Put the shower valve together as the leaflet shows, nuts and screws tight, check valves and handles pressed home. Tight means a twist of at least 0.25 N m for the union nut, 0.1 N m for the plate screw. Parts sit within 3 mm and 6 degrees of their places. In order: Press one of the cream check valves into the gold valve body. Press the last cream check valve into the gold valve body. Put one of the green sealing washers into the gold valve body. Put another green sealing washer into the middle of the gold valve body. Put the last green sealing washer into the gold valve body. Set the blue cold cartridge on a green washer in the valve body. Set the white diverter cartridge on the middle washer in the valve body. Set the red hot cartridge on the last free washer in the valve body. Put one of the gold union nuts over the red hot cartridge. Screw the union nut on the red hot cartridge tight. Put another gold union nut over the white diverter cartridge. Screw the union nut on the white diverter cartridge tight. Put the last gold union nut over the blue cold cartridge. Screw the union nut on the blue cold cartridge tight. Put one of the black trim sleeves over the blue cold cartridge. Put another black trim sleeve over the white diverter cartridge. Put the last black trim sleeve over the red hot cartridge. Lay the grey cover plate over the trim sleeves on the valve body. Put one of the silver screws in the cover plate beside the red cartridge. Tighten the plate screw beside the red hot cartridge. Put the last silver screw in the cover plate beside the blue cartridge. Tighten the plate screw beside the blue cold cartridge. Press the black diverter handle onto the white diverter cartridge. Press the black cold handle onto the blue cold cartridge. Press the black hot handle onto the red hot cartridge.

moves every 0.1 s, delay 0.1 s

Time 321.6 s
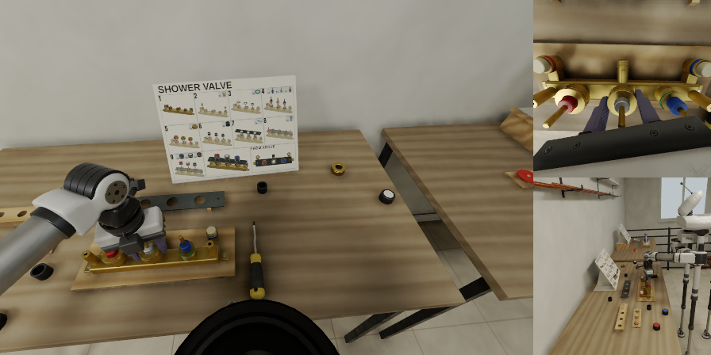C546 R432623314499600500594501534045e412561226 E494547

R500500500500538500500
R500500500500542500500
R500500500500543500500
R500500500500543500500
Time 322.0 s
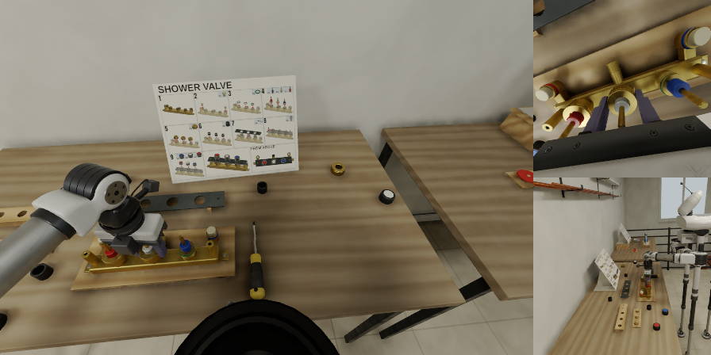C546 R432624314499600500600501491045e412563226 E494547

R500500500500543500500
R500500500500543500500
R500500500500543500500
R500500500500543500500
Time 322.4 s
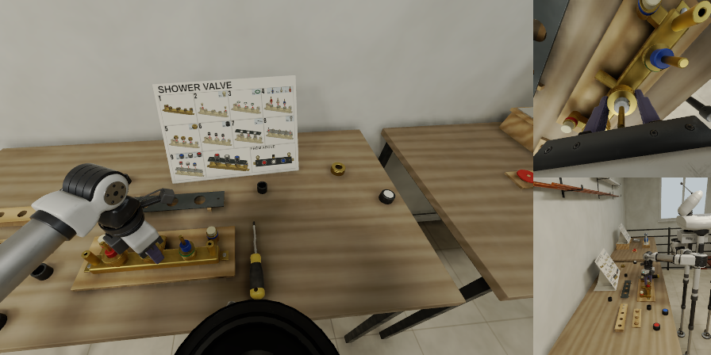C546 R433624314500600501577501436045e411565225 E494547

R500500500500543500500
R500500500500543500500
R500500500500543500500
R500500500500543500500
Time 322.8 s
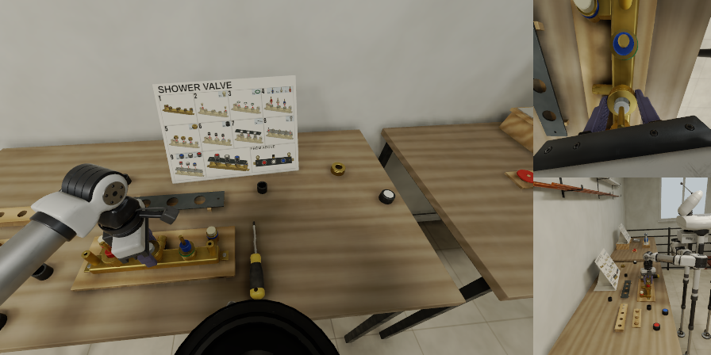C546 R433624314500600501527501404045e411568225 E494547

R500500500500543500500
R500500500500543500500
R500500500500543500500
R500500500500543500500
